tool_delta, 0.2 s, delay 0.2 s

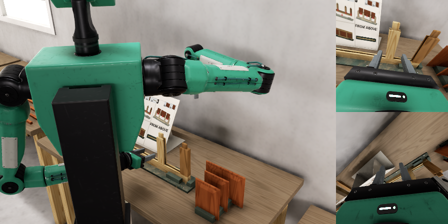R 106 675 1494, 0 100 -1, 35 -1 -94, 42. L -119 842 1238, 64 26 72, 75 0 -67, 56. Base. Camera 1775, -1 46 89, 100 3 0

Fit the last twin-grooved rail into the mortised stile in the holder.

R500500500 L500500500 B510534456
